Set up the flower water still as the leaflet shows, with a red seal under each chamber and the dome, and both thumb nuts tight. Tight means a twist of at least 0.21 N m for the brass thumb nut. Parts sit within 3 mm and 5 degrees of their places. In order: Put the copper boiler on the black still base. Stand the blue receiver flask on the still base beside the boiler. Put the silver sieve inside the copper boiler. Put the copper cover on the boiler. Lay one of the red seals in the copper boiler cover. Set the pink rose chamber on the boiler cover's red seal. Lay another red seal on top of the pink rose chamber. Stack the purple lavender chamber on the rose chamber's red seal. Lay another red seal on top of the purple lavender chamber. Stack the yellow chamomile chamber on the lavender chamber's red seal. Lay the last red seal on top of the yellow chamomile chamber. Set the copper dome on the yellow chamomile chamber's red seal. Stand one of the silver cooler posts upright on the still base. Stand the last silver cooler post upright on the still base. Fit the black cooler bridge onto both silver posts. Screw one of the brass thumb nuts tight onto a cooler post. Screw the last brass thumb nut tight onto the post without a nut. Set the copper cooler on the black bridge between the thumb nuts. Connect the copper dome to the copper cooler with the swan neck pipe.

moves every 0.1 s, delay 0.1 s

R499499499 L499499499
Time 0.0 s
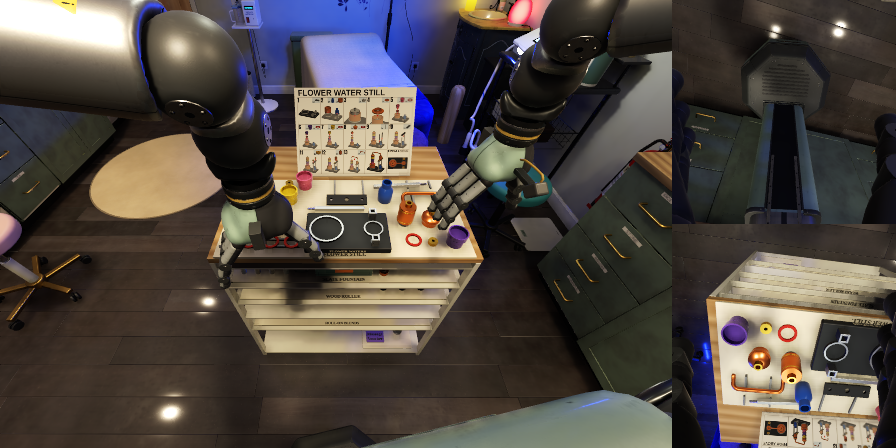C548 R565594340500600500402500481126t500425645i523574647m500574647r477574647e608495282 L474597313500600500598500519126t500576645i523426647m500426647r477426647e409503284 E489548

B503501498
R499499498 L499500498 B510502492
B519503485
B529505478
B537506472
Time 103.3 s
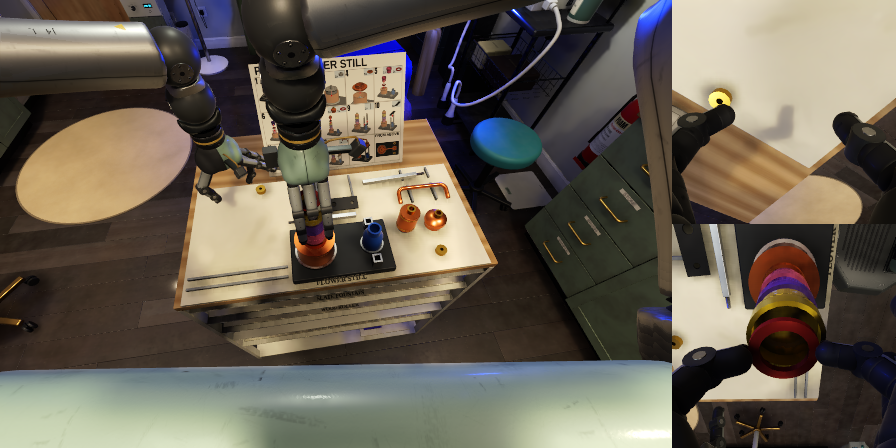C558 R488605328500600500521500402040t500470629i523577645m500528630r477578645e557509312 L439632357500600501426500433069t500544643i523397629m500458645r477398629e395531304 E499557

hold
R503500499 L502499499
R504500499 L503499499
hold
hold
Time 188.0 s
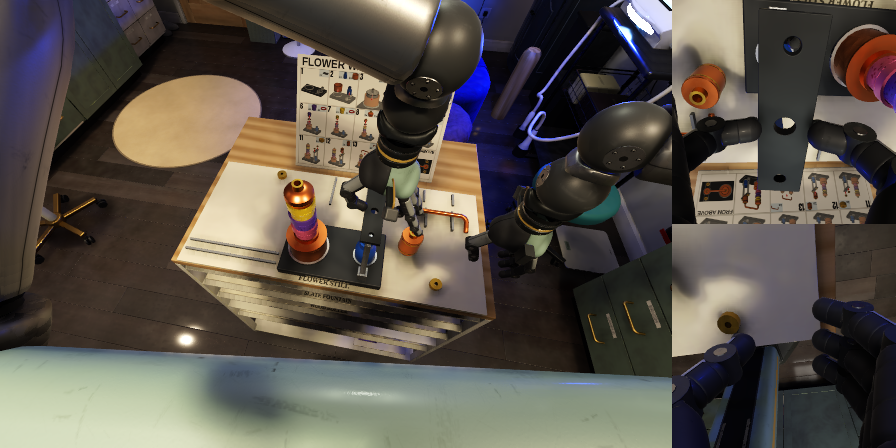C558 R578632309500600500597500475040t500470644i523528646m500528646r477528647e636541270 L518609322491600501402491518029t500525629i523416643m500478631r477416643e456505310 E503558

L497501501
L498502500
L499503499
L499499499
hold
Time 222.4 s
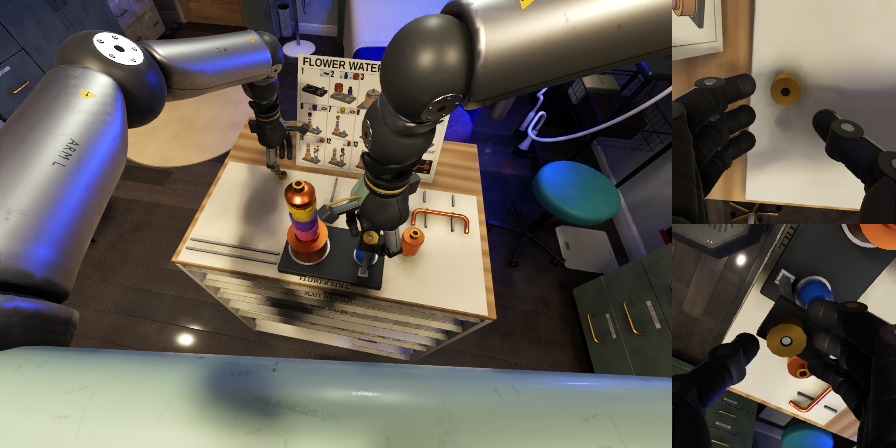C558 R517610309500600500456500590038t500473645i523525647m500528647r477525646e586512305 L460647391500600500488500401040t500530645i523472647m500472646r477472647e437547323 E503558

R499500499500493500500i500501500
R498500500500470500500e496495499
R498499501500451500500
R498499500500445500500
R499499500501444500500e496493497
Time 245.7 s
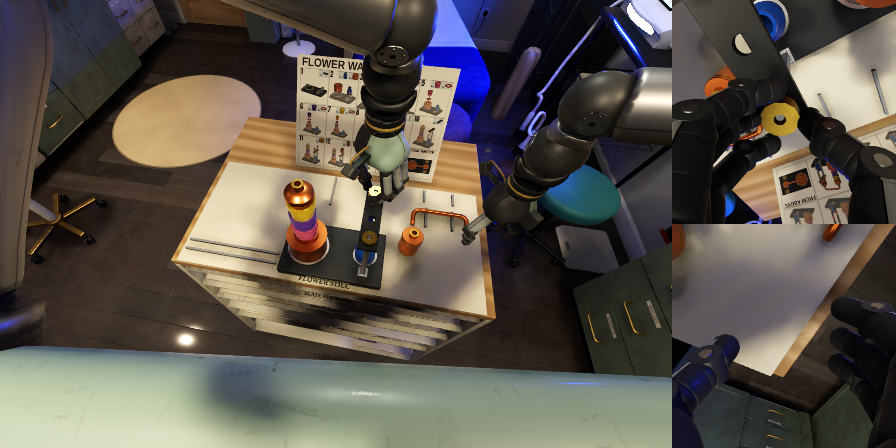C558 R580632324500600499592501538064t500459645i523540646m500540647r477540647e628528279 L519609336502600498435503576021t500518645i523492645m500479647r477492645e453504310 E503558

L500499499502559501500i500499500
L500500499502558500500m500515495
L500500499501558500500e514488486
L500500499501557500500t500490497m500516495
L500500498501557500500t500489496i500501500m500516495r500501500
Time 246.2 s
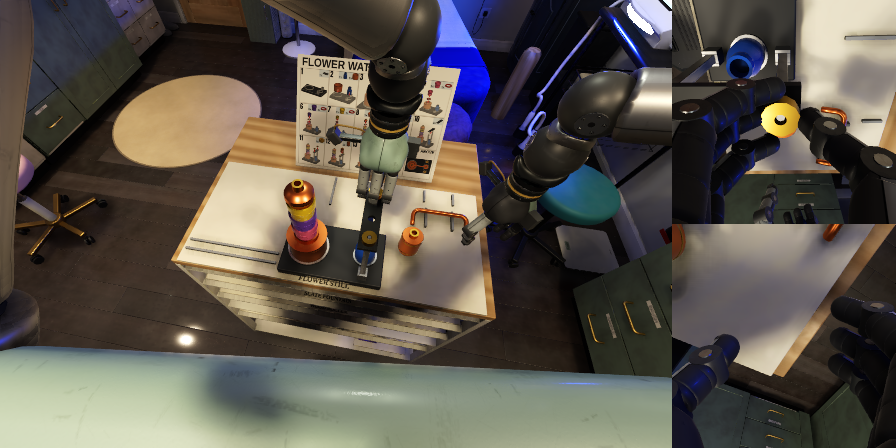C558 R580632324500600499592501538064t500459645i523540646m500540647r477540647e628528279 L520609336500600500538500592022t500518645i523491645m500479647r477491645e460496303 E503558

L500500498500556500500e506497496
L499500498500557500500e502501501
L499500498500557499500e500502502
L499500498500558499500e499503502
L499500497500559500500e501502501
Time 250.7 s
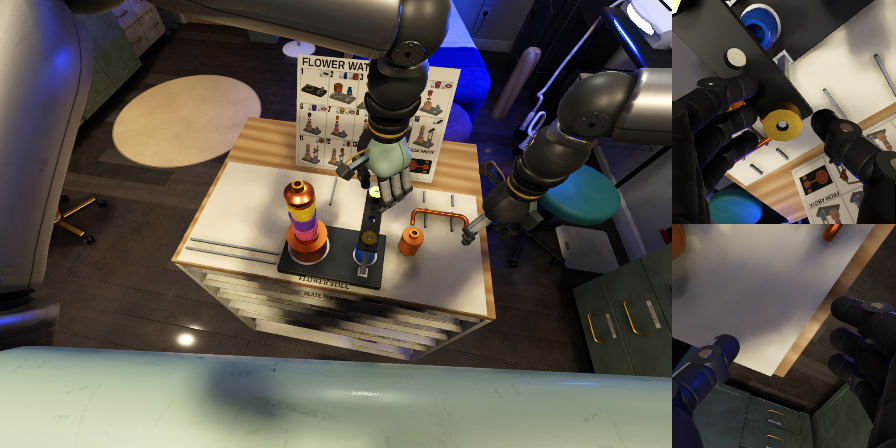C558 R580632324500600499592501538064t500459645i523540646m500540647r477540647e628528279 L519609334500600501425500566038t500529645i523474646m500473647r477474646e451514316 E503558

L499499498500445499500e502501500
L499499499500445499500e502501500
L500499499500446500500t500498500i500502500m500502500r500501500e503502501
L501499499500445500500t500495500i500505500m500506500r500505500e504501500
L501500499500445500500t500491500i500509500m500509500r500508500e504499499
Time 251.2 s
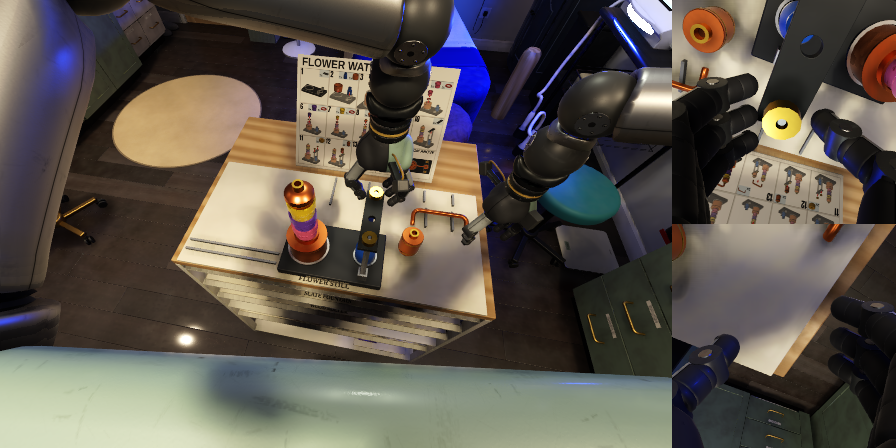C558 R580632324500600499592501538064t500459645i523540646m500540647r477540647e628529279 L520609334500600500402500480036t500528645i523474646m500474647r477475646e451514316 E503558

L500500499500445500500t500490500i500506500m500505500r500509500e502501500
L500499499500451499500t500495500i500505500m500505500r500504500
L499499499500471499500t500501500i500505500m500501500r500504500
L498499499500491500500t500497499i500502500m500504499r500500499
L498499498500500500500t500492497i500503499m500506498r500503499
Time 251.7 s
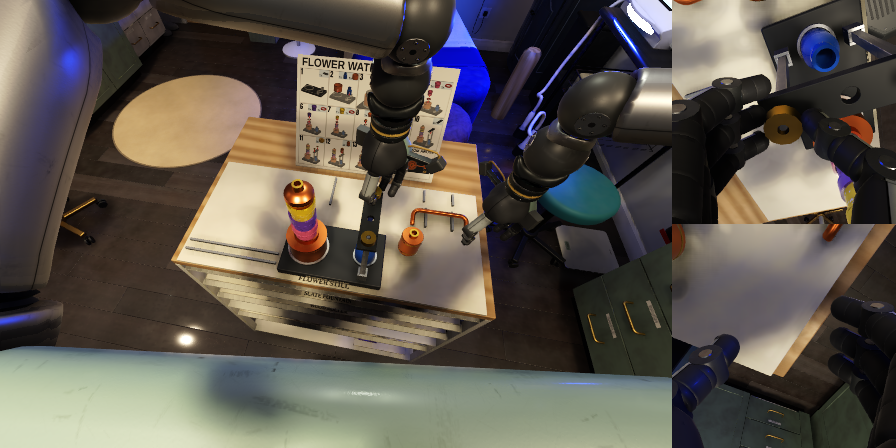C558 R580632324500600499592501538064t500459645i523540646m500540647r477540647e628528279 L520609334500600500445500417024t500522645i523483647m500480647r477483646e451516316 E503558

L499500497500507500500t500487495i500504498m500507497r500504498
L498499498500527500500m500507498e503492496
L497499498500547500500i500504498m500509497r500504499
L497498499500556500500t500491497i500502499m500510497
L497498499500557500500
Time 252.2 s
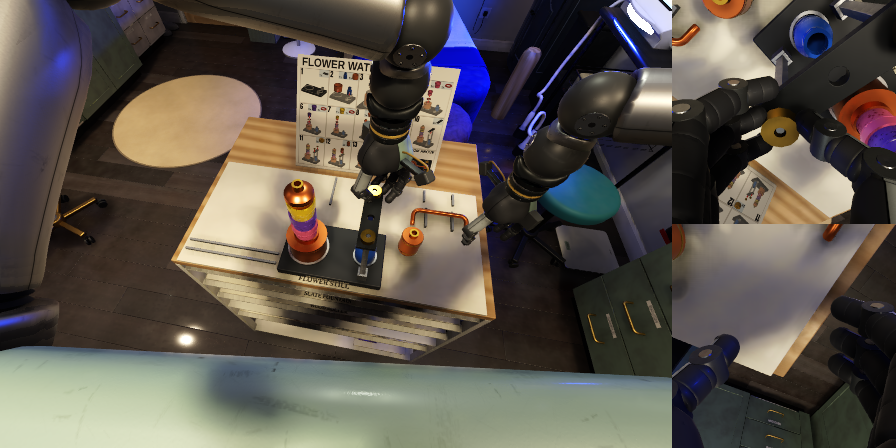C558 R580632324500600499592501538064t500459645i523540646m500540647r477540647e628528279 L520610334500600500412500452019t500517643i523488644m500481646r477486645e451513315 E503558

L497498500500556500500r500503499
L497498500500556500500
L497498501500557499500e505487492
L497499501500557499500
L498499501501556500500
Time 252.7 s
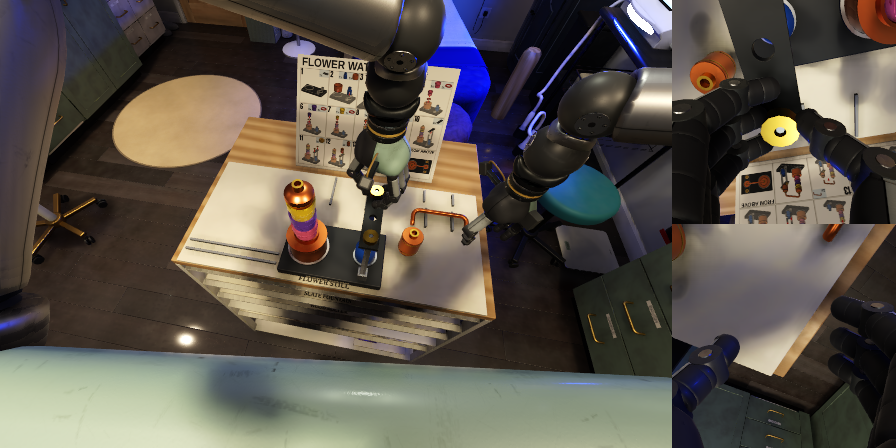C558 R580632324500600499592501538064t500459645i523540646m500540647r477540647e628528279 L519610334500600500416500554018t500517644i523488644m500481646r477486645e453507311 E503558

L499499502501557500500e511486489
L499499501500556500500
L499499501500556500500
L500499501500556500500e512489488
L500499501500556500500
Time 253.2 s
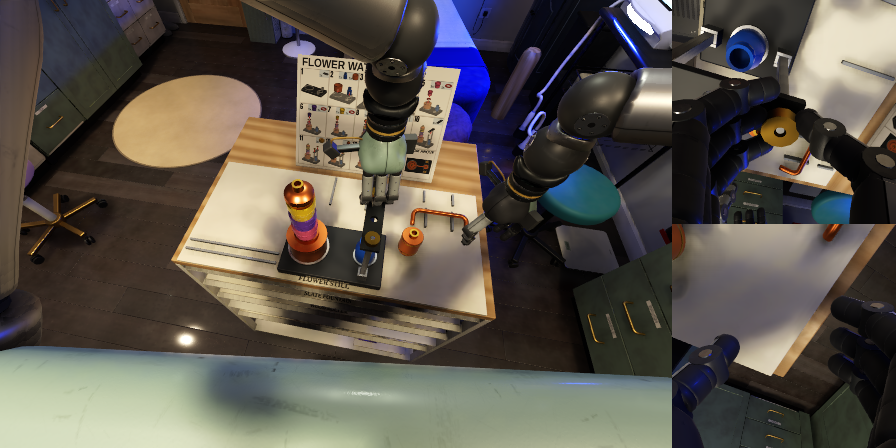C558 R580632324500600499592501538064t500459645i523540646m500540647r477540647e628528279 L519610336500600500506500600018t500517644i523488644m500481646r477486645e457499306 E503558

L500499499500556500500i500501500r500504499e509494493
L500499499500556499500e502500500
L500499500501556499500e500503503
L501499499501557500500e501504503
L501499498500557500500e503503502
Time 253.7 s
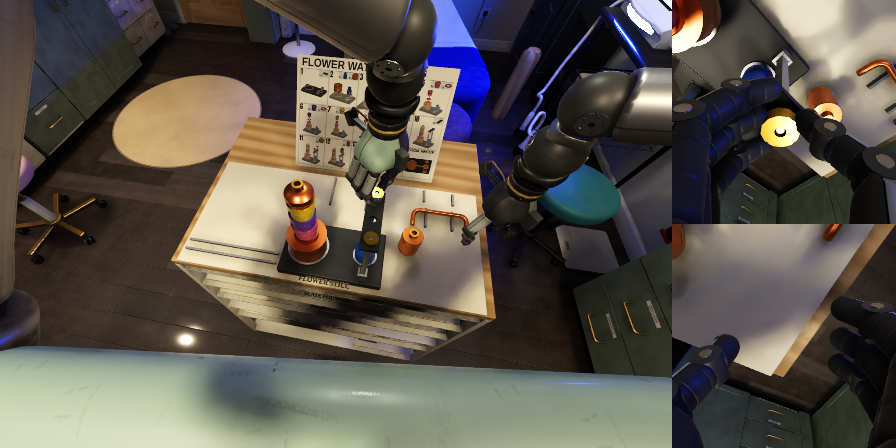C558 R580632324500600499592501538064t500459645i523540646m500540647r477540647e628528279 L520610336500600500594500534018t500517644i523489644m500481646r477487645e460497303 E503558

L501499497500556500500e502503501
L501499497500556500500e502502501
L500499496500557500500e503500499
L500499497500557500500e502500500
L500499497500556500500e501502501
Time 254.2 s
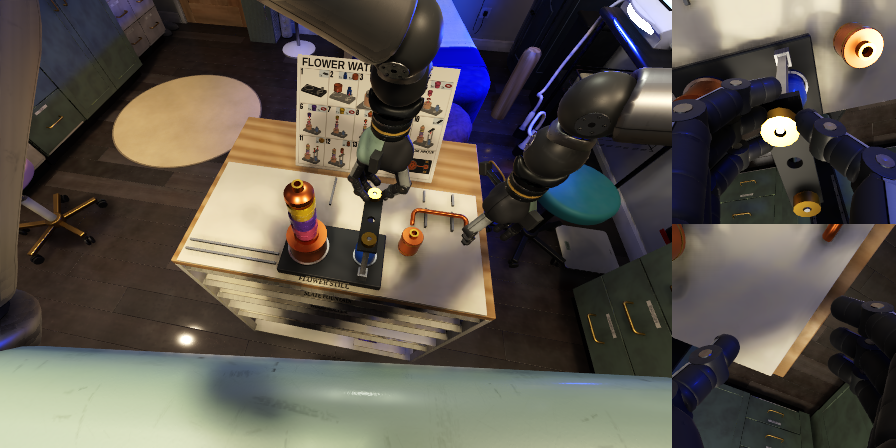C558 R579632324500600499592501538064t500459645i523540646m500540647r477540647e628528279 L521610336500600500582500443018t500517644i523489644m500481646r477486645e461497303 E503558

L499499497500556500500
L498499496500557500500t500494498m500508498
L498498496500557500500t500498500m500502500r500501500
L498498497500550499500t500501500m500499500r500499500
L498499498500531499500i500499500
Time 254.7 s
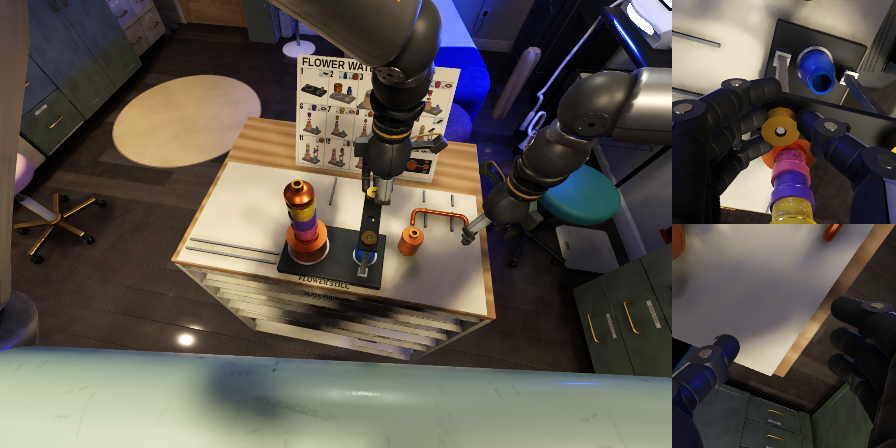C558 R579632324500600499592501538064t500459645i523540646m500540647r477540647e628528279 L521610334500600500491500400020t500517644i523489644m500480647r477486645e464493299 E503558

Li500498500m500499500r500499500
Lt500501500m500499500r500498500
Lt500503499i500496500m500497499r500496500
L499499499t500509500i500490501m500493499r500489500
Lt500511501i500489502r500489501
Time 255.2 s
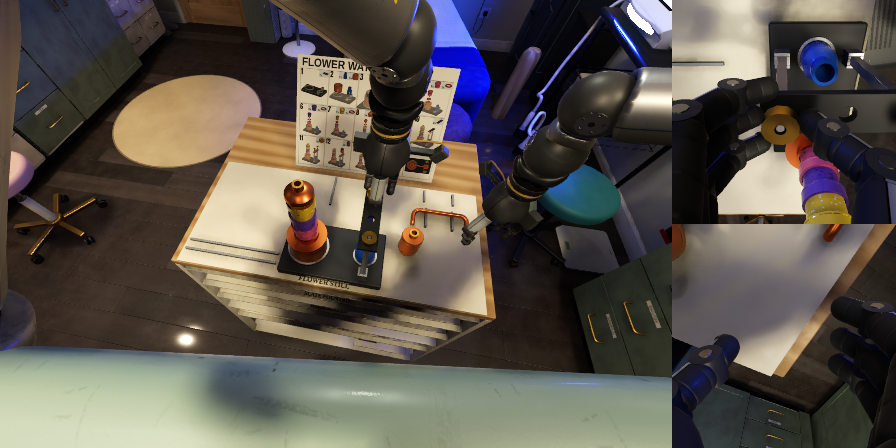C558 R579632324500600499592501538064t500459645i523540646m500540647r477540647e628528279 L521610334500600500474500404025t500520644i523486644m500477646r477483645e465492297 E503558

Lt500507501i500490502m500496500r500492501
Lm500500501
L499499499500501500500i500496501
L499499499500496500500m500501500
L498499501500475500500
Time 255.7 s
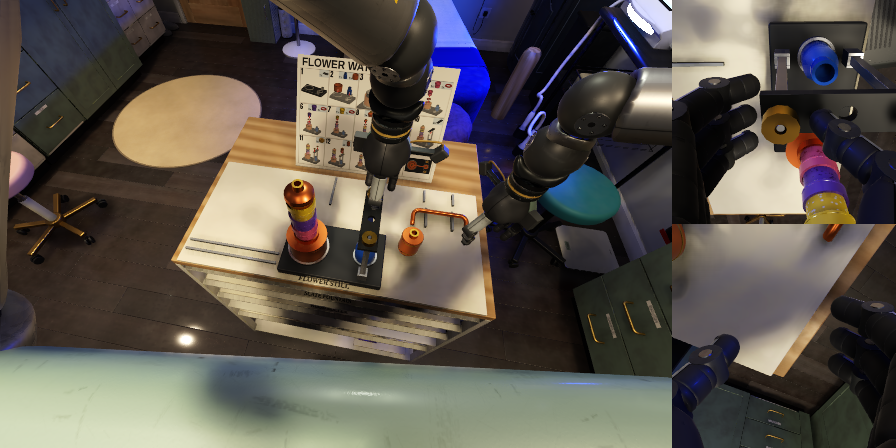C558 R580632324500600499592501538064t500459645i523540646m500540647r477540647e628528279 L521610334500600500474500403037t500528645i523475646m500473647r477474646e465492297 E503558

L498499502500454500500
L498500502500445500500
L498500501500443500500
L498499500500444500500
L498499499500444500500
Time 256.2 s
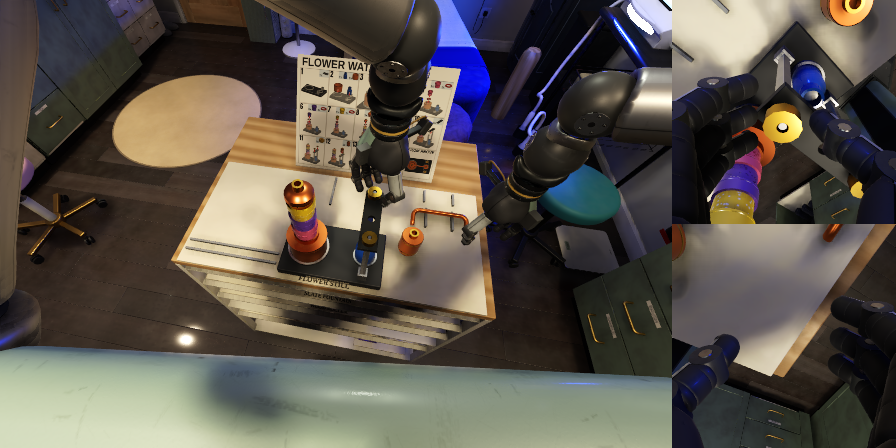C558 R580632324500600499592501538064t500459645i523540646m500540647r477540647e628528279 L520610336500600500558500419036t500528645i523474647m500474646r477474646e460497303 E503558

L498499499501443500500
L498499499500443500500
L498499500500443500500
L498500499500444500500
L498500499500444500500
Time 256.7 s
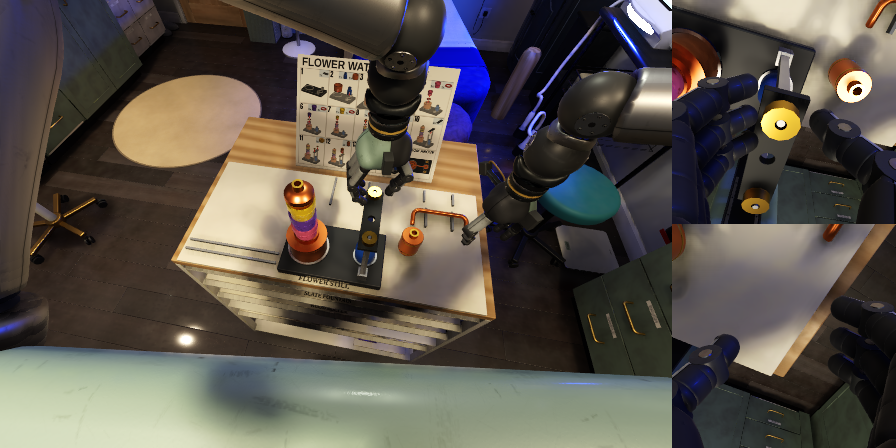C558 R580632324500600499592501538064t500459645i523540646m500540647r477540647e628528279 L520610336500600500599500511036t500528645i523474647m500474646r477474646e455505310 E503558

L498499498500443500500
L498499498500444500500
L498500498500444500500e497513507
L498500497500444500500
L498499497500444500500e500506503
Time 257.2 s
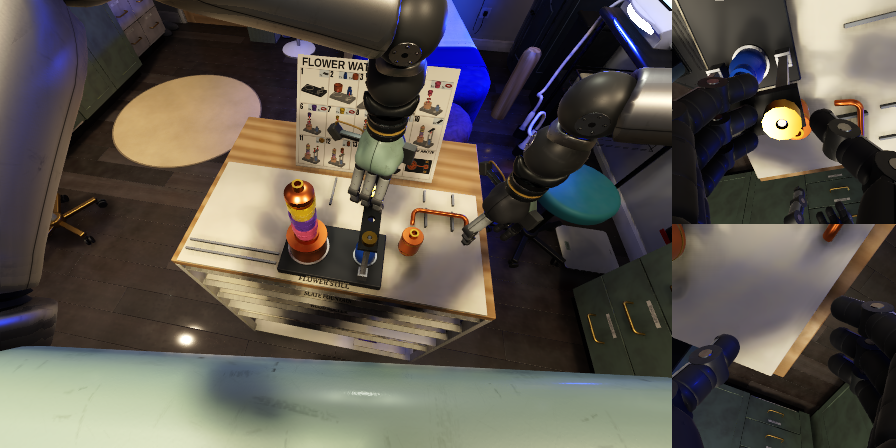C558 R580632324500600499592501538064t500459645i523540646m500540647r477540647e628528279 L519610335500600500528500596036t500528645i523474647m500474646r477474646e450514315 E503558

L499499498500444500500e502503501
L499499498500443500500e503501500
L499499497500444500500e502502501
L499499497500444500500e503499499
L500499497500443500500e502502500
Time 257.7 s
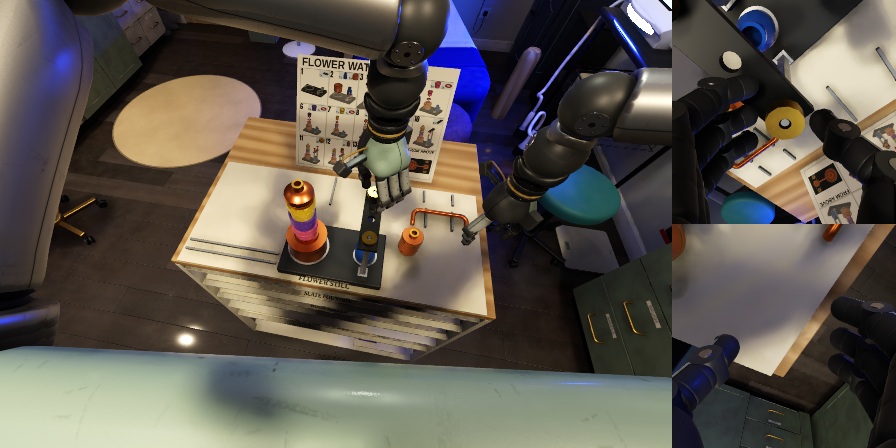C558 R580632324500600499592501538064t500459645i523540646m500540647r477540647e628528279 L519610335500600500430500572036t500528645i523474647m500474646r477474646e451514315 E503558

L500499498500443500500e502500500
L500499499500444499500e502502501
L500500499500444500500t500499500i500502500m500502500r500502500e503501500
L501500499500443500500t500495500i500506500m500505500r500505500e503502500
L501499499500443500500t500492500i500509500m500508500r500508500e503500500
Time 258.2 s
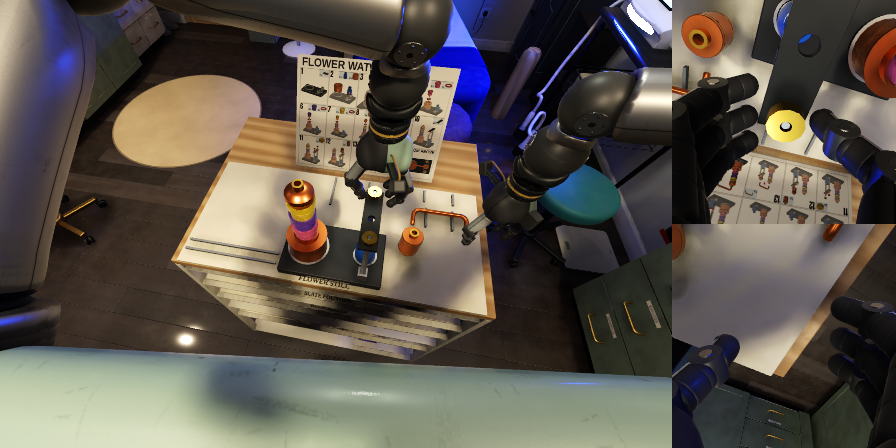C558 R580632324500600499592501538064t500459645i523540646m500540647r477540647e628528279 L520610334500600500401500484035t500527645i523475647m500474646r477475646e451514315 E503558

L500499499500444499500t500490500i500505500m500510500r500504500
L500499499500449500500t500496500i500505500m500504500r500504500e500509504
L499500499500469500500t500501500i500504500m500499500r500504500
L499499498
L498499497500500500500t500496499i500501499m500503499r500501500
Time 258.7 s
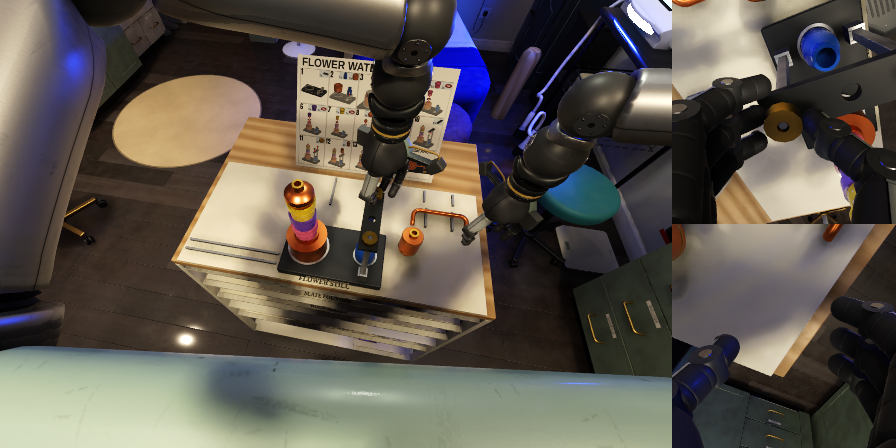C558 R580632324500600499592501538064t500459645i523540646m500540647r477540647e628528279 L521610334500600500443500418025t500522645i523483647m500479647r477482646e451517316 E503558

L498499498500507500500t500490497i500502498m500507498r500501499
L498499498500527500500t500485495i500504498m500509498r500503498
L497499498500547500500t500487496
L496499498500555500500t500489496m500510497r500503499e503486493
L496499499500556500500i500502500m500512497e503485492
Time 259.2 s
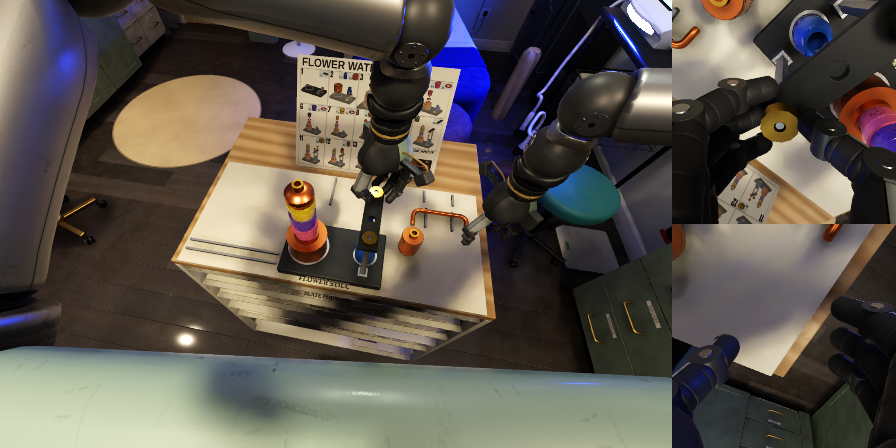C558 R580632324500600499592501538064t500459645i523540646m500540647r477540647e628528279 L520610334500600500411500454021t500517644i523487645m500478647r477486645e451515316 E503558

L497499500500556500500t500491497i500502500m500513496r500502500e503491495
L497499500500556500500
L497499500500556500500
L497499500500556500500e507486491
L498499500500556500500
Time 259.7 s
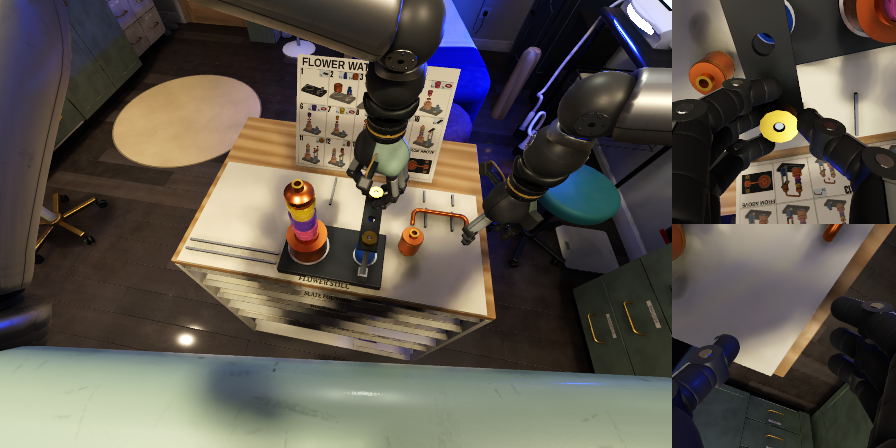C558 R580632324500600499592501538064t500459645i523540646m500540647r477540647e628528279 L519610335500600500423500563021t500517644i523489645m500478647r477487645e453506311 E503558

L499499501500556500500t500490496i500501500m500514496r500501500
L499499501500555500500e510488490
L499499502501555500500
L499499501501555500500
L500499500500556500500e512489489
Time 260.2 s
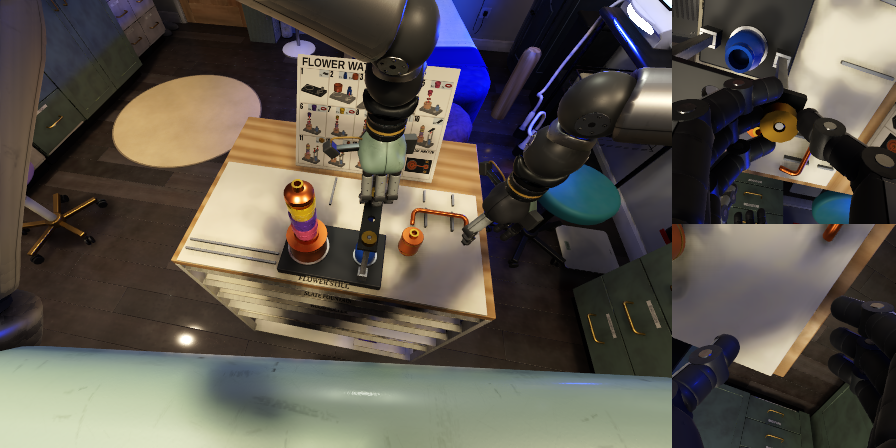C558 R580632324500600499592501538064t500459645i523540646m500540647r477540647e628528279 L519610336500600500506500600021t500517644i523490645m500479647r477488645e456500307 E503558

L500499500500556500500
L500500500500556500500e505498497
L500499499500556499500e501503502
L500499499500556499500e501503502
L501499499500556500500e503503502
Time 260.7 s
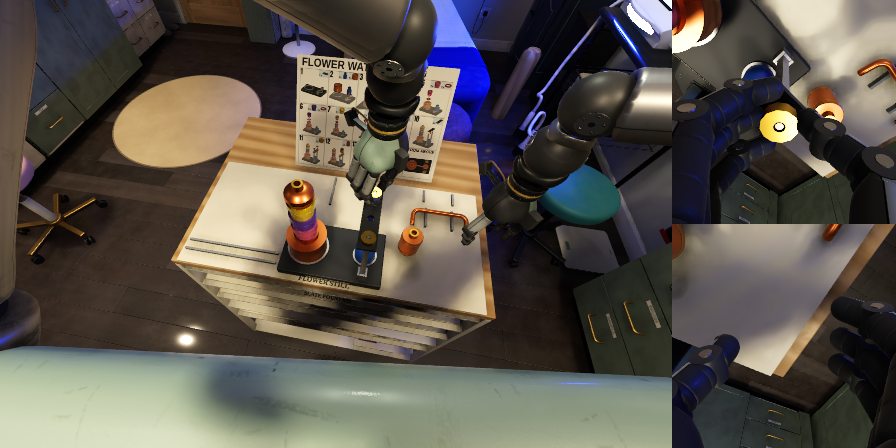C558 R579632324500600499592501538064t500459645i523540646m500540647r477540647e628528279 L519610336500600500590500544021t500517644i523490645m500479647r477488645e460497303 E503558

L501499498501556500500e504502500
L501499497501556500500e503501500
L501499497500556500500e502502501
L500499497500556500500e503501500
L499499497500556500500e502500499
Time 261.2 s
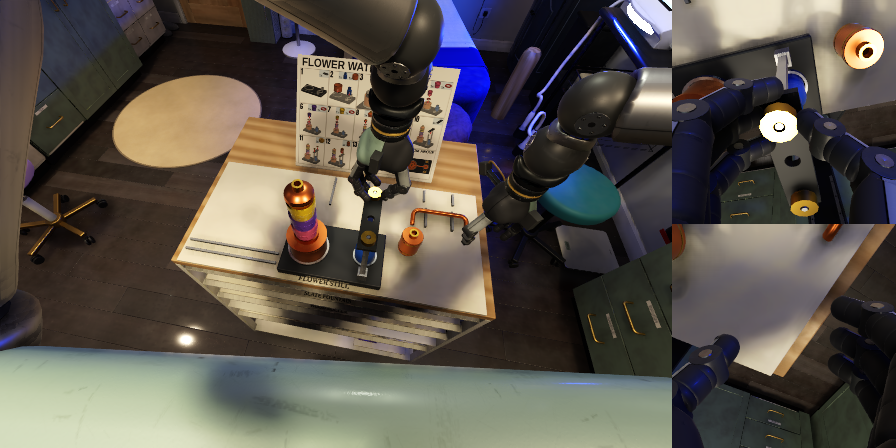C558 R579632324500600499592501538064t500459645i523540646m500540647r477540647e628528279 L521610336500600500583500444021t500517644i523490645m500479647r477488645e461497303 E503558

L499499497500556500500
L499499497500556500500t500493498m500511497
L499499498500556500500t500498499m500503499
L499499498500550500500t500501500m500499500r500499500
L498499499500530499500i500499500
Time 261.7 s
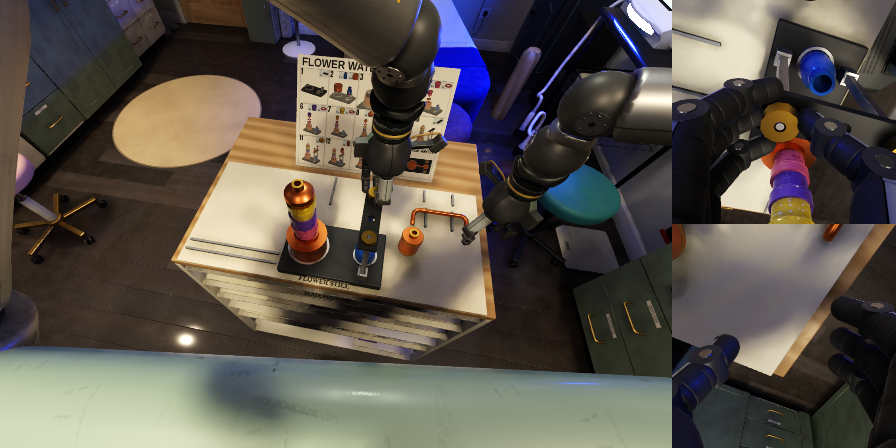C558 R580632324500600499592501538064t500459645i523540646m500540647r477540647e628528279 L521610335499600501493501400022t500518644i523490645m500478647r477488645e464493299 E503558

L498499499i500498500m500499500r500498500
L498499499499501500500t500501500m500499500r500498500
Lt500503500i500496500m500497500r500496500
L499500499500500500500t500508500i500489501m500494500r500491501
Lt500510500i500487501m500495499r500489501
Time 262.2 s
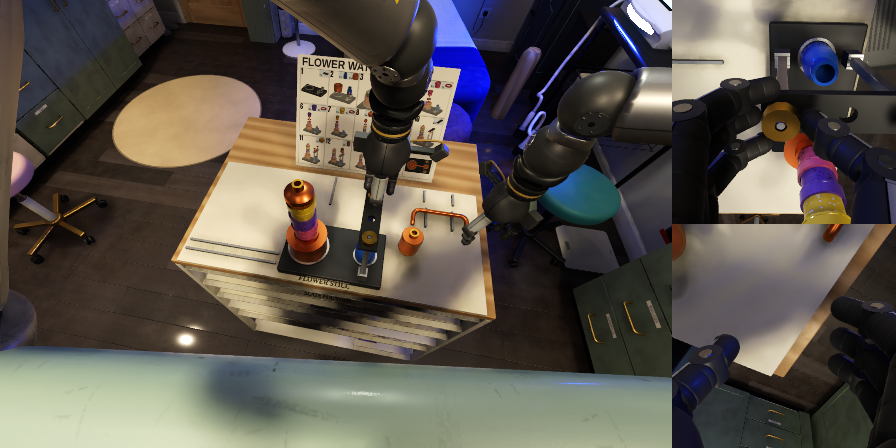C558 R579632324500600499592501538064t500459645i523540646m500540647r477540647e628528279 L521610334500600500476500403027t500521645i523487645m500476647r477485645e465492297 E503558

Lt500507500i500489501m500497499r500491501
Li500493501m500500499
Lt500501500m500501500r500497501
L498499499500501500500
L498499499500494500500m500501500
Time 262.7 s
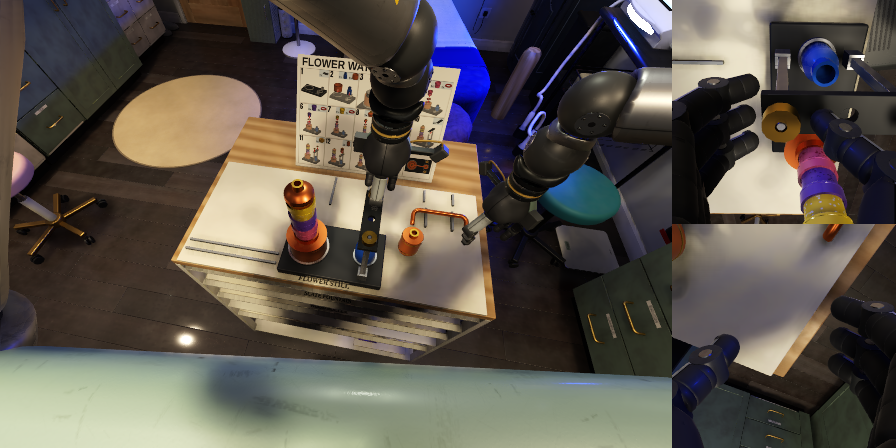C558 R580632324500600499592501538064t500459645i523540646m500540647r477540647e628528279 L521610335500600500475500403038t500528645i523474646m500473647r477474646e465492297 E503558

L499499501500472500500
L499499502500453500500
L498499502500445500500
L498499501500444500500
L498499500501443500500
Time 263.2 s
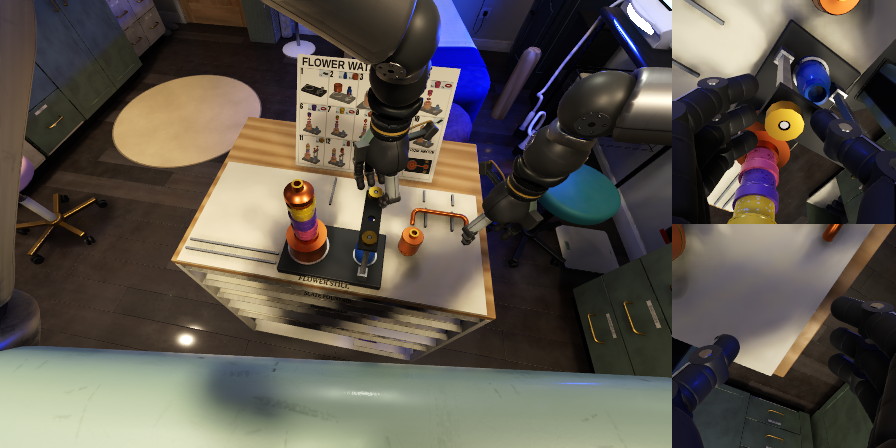C558 R579632324500600499592501538064t500459645i523540646m500540647r477540647e628528279 L520610336500600500543500410038t500528645i523474646m500473647r477474647e462496302 E503558

L498499499501444500500
L498499499500443500500
L498499499500444500500e494513511
L498499499500444500500
L498500498500444500500
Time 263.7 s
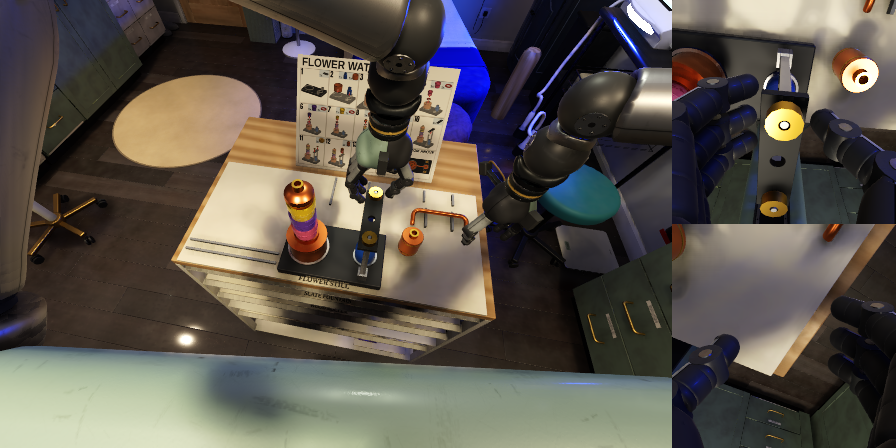C558 R580632324500600499592501538064t500459645i523540646m500540647r477540647e628529279 L520610336500600500600500494038t500528645i523474646m500473646r477474647e456503308 E503558

L497500498500443500500
L497499498500443500500
L497499498500443500500e496513507
L498499498500444500500
L499499498500444500500
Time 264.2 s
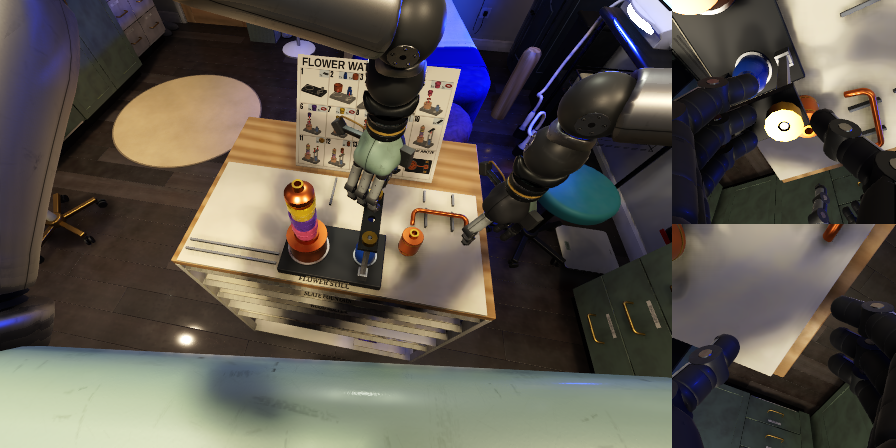C558 R580632324500600499592501538064t500459645i523540646m500540647r477540647e628528279 L519610336500600500554500584038t500528645i523474646m500473647r477474647e452510313 E503558

L499500498500443500500e499512506
L499500497500444500500e501504502
L499499497500444500500e502503501
L499499497500443500500e503501500
L499500498500444500500e503499499
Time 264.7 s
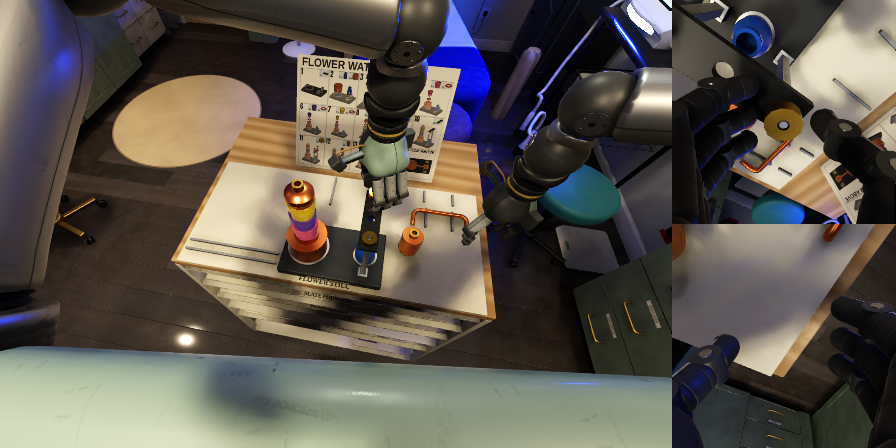C558 R580632324500600499592501538064t500459645i523540646m500540647r477540647e628528279 L519610335500600500452500588038t500528645i523474646m500473647r477474647e450514316 E503558

L500500498500444500500e503500500
L500499498500443500500e502502501
L500499498500443500500e502502501
L500500498500443500500t500498500i500502500m500502500r500503500e502501500
L500499499500443500500t500494500i500505500m500506500r500506500e502502500
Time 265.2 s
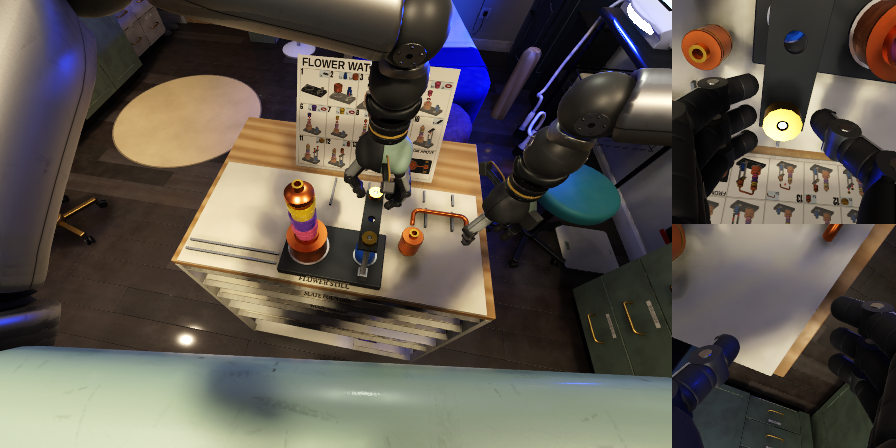C558 R580632324500600499592501538064t500459645i523540646m500540647r477540647e628528279 L520610334500600500400500501038t500528645i523474646m500473647r477474647e451515316 E503558

L500499499500443499500t500491500i500509500m500509500r500509500e503499499
L501499499500444499500t500490500i500504500m500510500r500505500e502502501
L500499499500451500500t500495500i500505500m500505500r500505500
L499500499500472500500t500499500i500501500m500501500r500501500
Lt500496498i500502499m500503498r500503499
